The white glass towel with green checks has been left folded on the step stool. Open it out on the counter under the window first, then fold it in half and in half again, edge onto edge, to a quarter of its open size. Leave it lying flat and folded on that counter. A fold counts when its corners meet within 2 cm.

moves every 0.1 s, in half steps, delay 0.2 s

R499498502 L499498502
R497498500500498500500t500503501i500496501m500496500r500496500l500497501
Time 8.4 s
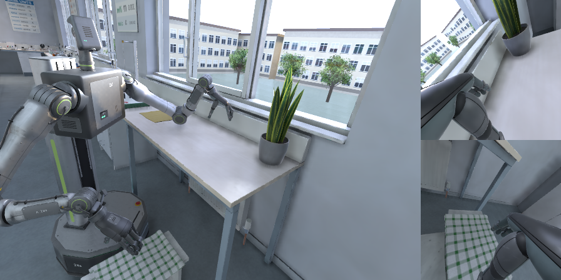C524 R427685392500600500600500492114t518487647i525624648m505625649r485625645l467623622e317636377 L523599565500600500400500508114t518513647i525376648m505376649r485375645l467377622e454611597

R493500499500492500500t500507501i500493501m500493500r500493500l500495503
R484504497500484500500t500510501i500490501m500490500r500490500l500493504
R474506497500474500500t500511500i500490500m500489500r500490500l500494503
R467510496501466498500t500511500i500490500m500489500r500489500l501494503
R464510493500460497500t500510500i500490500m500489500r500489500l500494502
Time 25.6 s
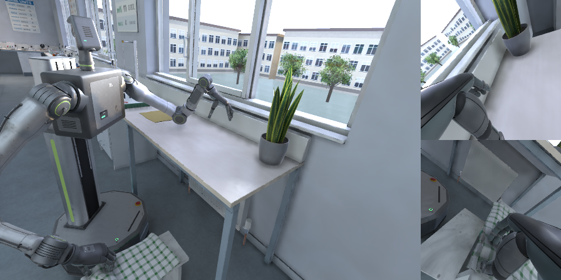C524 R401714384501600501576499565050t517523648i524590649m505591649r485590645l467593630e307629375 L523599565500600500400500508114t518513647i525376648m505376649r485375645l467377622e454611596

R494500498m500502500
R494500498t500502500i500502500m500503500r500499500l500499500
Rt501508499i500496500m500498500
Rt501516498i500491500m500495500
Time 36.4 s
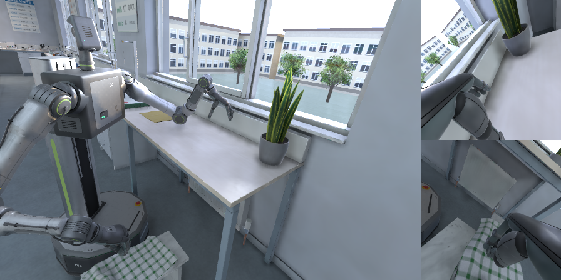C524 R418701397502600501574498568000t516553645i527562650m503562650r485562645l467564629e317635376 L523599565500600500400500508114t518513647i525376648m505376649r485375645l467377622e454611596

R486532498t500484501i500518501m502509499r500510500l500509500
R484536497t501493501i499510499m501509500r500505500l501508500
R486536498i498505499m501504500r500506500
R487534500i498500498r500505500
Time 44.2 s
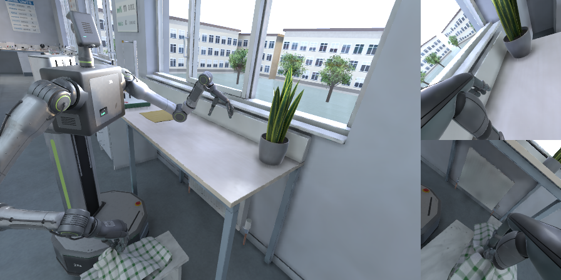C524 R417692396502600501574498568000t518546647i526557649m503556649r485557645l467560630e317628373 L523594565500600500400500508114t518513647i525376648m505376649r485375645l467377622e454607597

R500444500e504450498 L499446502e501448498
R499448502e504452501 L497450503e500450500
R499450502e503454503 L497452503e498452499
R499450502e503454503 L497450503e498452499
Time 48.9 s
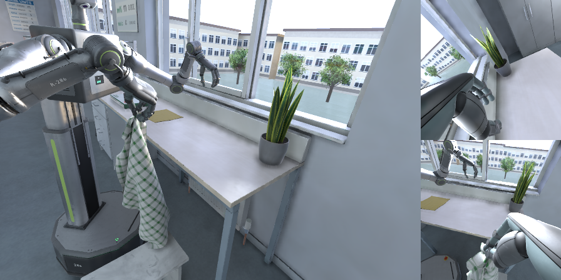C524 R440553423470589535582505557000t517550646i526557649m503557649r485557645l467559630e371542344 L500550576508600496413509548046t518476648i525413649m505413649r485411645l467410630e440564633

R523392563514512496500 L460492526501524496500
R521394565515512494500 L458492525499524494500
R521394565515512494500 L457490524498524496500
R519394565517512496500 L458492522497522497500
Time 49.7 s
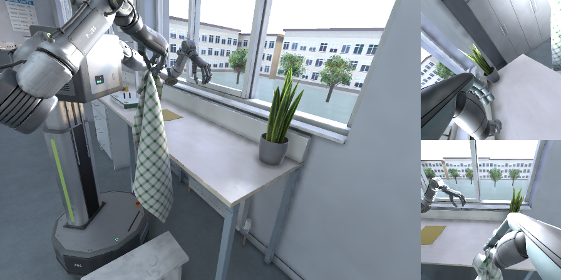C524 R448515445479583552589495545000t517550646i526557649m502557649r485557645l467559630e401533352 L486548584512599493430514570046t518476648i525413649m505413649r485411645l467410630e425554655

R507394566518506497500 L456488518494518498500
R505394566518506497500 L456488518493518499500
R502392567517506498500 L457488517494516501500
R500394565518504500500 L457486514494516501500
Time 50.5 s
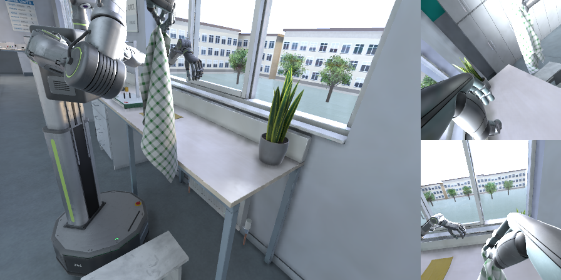C524 R451478470484570570592485536000t517550646i526557649m502557649r485557645l467559630e432517374 L472544589512598485447519583046t518476648i525412649m505413649r485411645l467410630e404536674

R519474583511500499500 L465490510496516502500
R525492589511498499500 L468492510499516502500
R525504591510498498500 L468492507499516502500
R522508592510498498500 L469492506497514500500
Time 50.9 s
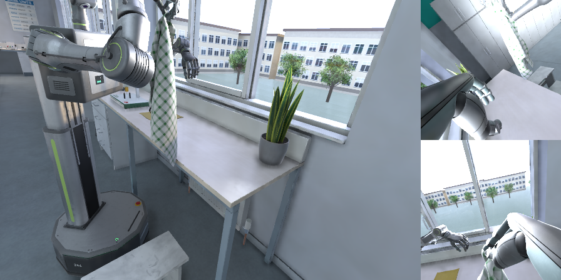C524 R453469484485565575592482535000t517550646i526557649m502557649r485557645l467559630e445513391 L465542591510598481455521587046t518476648i525412649m505413649r485411645l467410630e395526679

R520508592508500499500 L468490504498514499500
R517508592509500502500 L468488504498512499500
R516508594509500502500 L468488504497512500500
R516508594507500504500 L472488505496512499500
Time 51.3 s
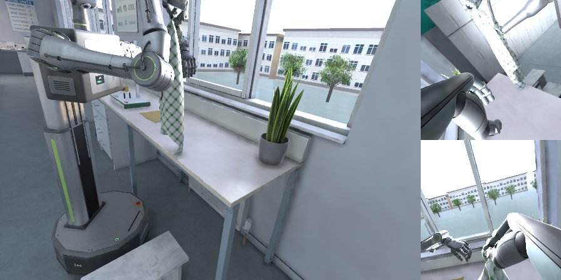C524 R458470502483561578591480535000t517550646i526557649m502557649r485558645l467559630e455519413 L461541592508598480463522590046t518476648i525412649m505413649r485411645l467410630e390519681

R514508592507500504500 L473490504496512499500
R511508593506500505500 L473490504496510499500
R508508590506500505500 L475490502496508499500
R505506582506500505500 L475490502497506500500
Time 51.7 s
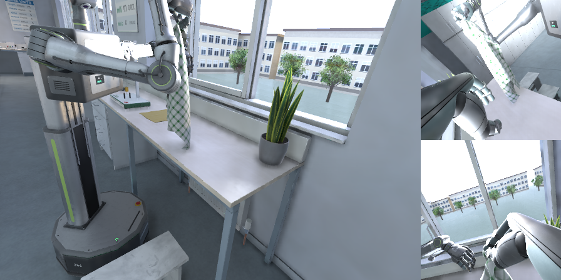C524 R461471519481556580592481535000t517550646i526557649m502557649r485558645l467559630e459526437 L456539593507597477470524592046t518476648i525412649m505413649r485411645l467410630e384510682

R501504564 L480490502498504499500
R501504543503500503500 L484492500498504499500
R499502520
L494496498
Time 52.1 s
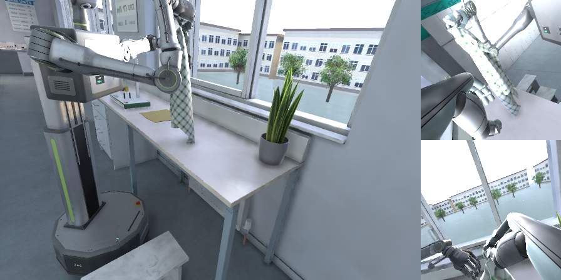C524 R462473533479554582592483535000t517550646i526557649m502557650r485558645l467559630e459531456 L453538593507597475474526593046t518476648i525412649m505413649r485411645l467410630e379499682

hold
R497496497501502498500
hold
hold
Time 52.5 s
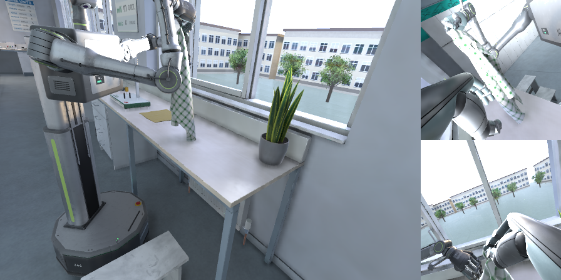C524 R462473535479553582592483535000t517551646i526557649m502557650r485558645l467559630e458532460 L453538593507597475475526593046t518476648i525412649m505413649r485411645l467410630e379497682

hold
hold
R497498495 L493496499
R495498493 L490496499
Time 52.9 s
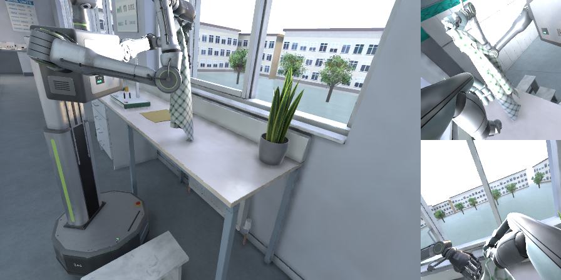C524 R462473535480553582592483534000t517551646i526557649m502557650r485558645l467559630e458532461 L453538593507597475475526593046t518476648i525412649m505413649r485411645l467410630e378497682

L488496498
hold
hold
hold
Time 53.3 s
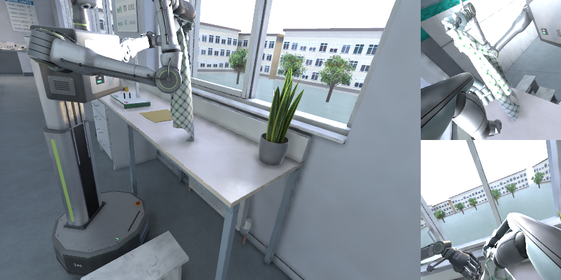C524 R462473535480553583592483534000t517551646i526557649m502557650r485558645l467559630e458532460 L452538593507597475475526593046t518476648i525412649m505413649r485411645l467410630e377493681

hold
hold
hold
hold
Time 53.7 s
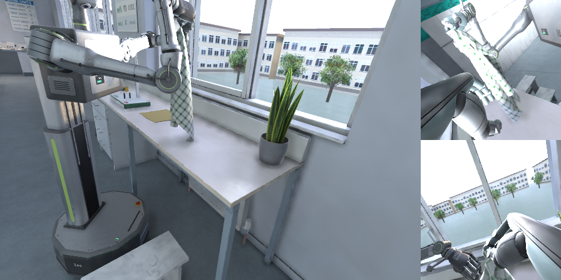C524 R462473535480553582592483534000t517551646i526557649m502557650r485558645l467559630e458532460 L452538593507597475475526593046t518476648i525412649m505413649r485411645l467410630e377493681

hold
hold
hold
hold
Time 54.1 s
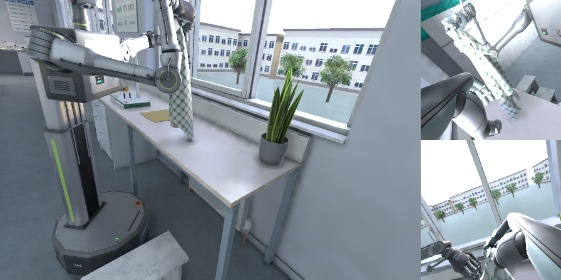C524 R462473535480553582592483534000t517551646i526557649m502557650r485558645l467559630e458532460 L452538593507597475475526593046t518476648i525412649m505413649r485411645l467410630e377493681

hold
hold
hold
hold
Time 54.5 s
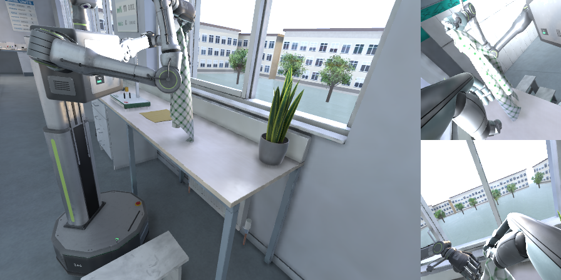C524 R462473535480553582592483534000t517551646i526557649m502557650r485558645l467559630e458532460 L452538593507597475475526593046t518476648i525412649m505413649r485411645l467410630e377493681

hold
hold
hold
hold
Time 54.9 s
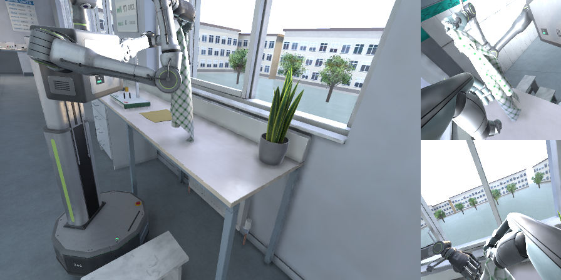C524 R462473535480553582592483534000t517551646i526557649m502557650r485558645l467559630e458532460 L452538593507597475475526593046t518476648i525412649m505413649r485411645l467410630e377493681

hold
hold
hold
hold
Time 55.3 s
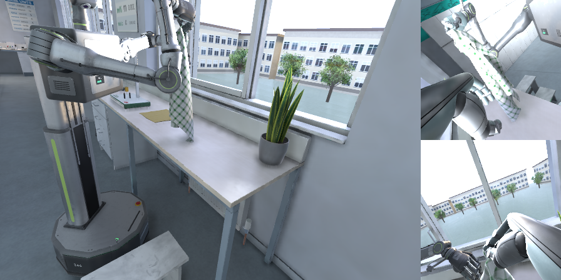C524 R462473535480553582592483534000t517551646i526557649m502557650r485558645l467559630e458532460 L452538593507597475475526593046t518476648i525412649m505413649r485411645l467410630e377493681

hold
hold
hold
hold
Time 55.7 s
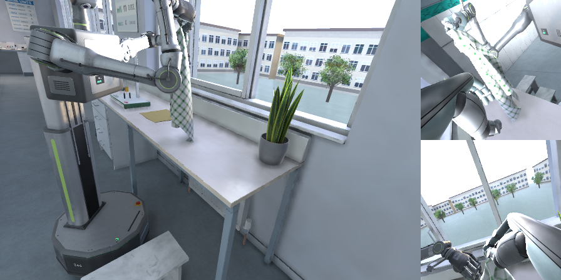C524 R462473535480553582592483534000t517551646i526557649m502557650r485558645l467559630e458532460 L452538593507597475475526593046t518476648i525412649m505413649r485411645l467410630e377493681

hold
hold
hold
hold
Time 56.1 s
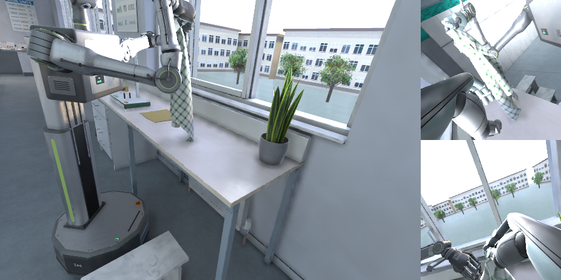C524 R462473535480553582592483534000t517551646i526557649m502557650r485558645l467559630e458532460 L452538593507597475475526593046t518476648i525412649m505413649r485411645l467410630e377493681

hold
hold
hold
hold
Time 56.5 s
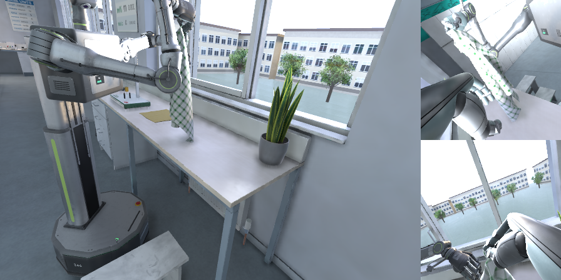C524 R462473535480553582592483534000t517551646i526557649m502557650r485558645l467559630e458532460 L452538593507597475475526593046t518476648i525412649m505413649r485411645l467410630e377493681

hold
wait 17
R503506487498500499500 L497504500502496501500
R512514476497500495500 L498514499503492500500
R526530459492502491500 L503530497506486502500
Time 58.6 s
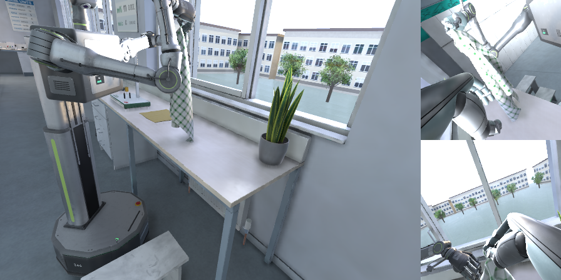C524 R462473535480553582592483534000t517551646i526557649m502557650r485558645l467559630e458532460 L452538593507597475475526593046t518476648i525412649m505413649r485411645l467410630e377493681

R538544445490502487500 L507544495510482503500
R547556435490504484500 L512554495510478503500
R552564431490504484500 L516556493510476503500
R551568430493506484500 L518552491509478505500
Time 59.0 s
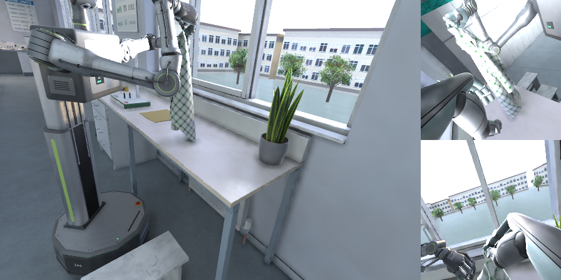C524 R466478529483557581592479534000t517551646i526557649m502557650r485558645l467559630e458535454 L453543593507597478468523592046t518476648i525412649m505413649r485411645l467410630e379500682

R546572429494506485500 L519548490506480505500
R546574429499506486500 L520544488503482505500
R546576429500506487500 L522542487502482507500
R546576429502508488500 L520542485502484507500
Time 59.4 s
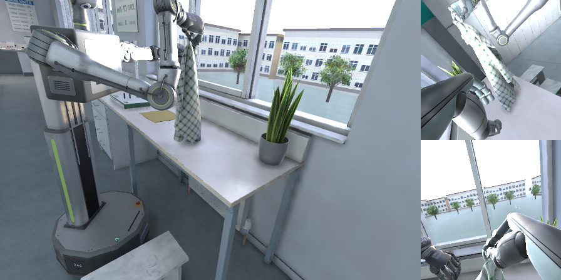C524 R477490518491562578590472532000t517551646i526557649m502557650r485558645l467559630e455547443 L457553592506599484455517588046t518476648i525412649m505413649r485411645l467410630e385520682

R545578431502508488500 L522542487502484507500
R546578432502508488500 L520542488502484507500
R546578432501506490500 L520540488502484507500
R546576432501506490500 L520540488503486505500
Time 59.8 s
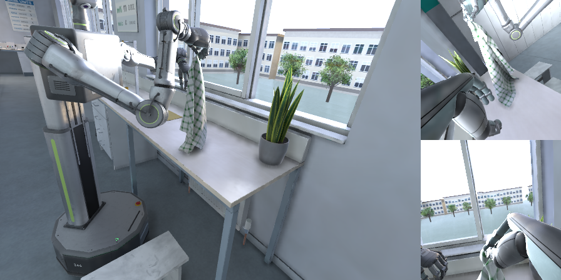C524 R486504506499562578589465528000t517551646i526557649m502557650r485558645l467559630e448561431 L461561590503599485445514582046t518476648i525412649m505413649r485411645l467410630e392539678

R545576431498506490500 L520540485503486503500
R546576432495508491500 L520536483503488500500
R546576432492508494500 L519532480501490496500
R548576433488508495500 L519530480501492493500
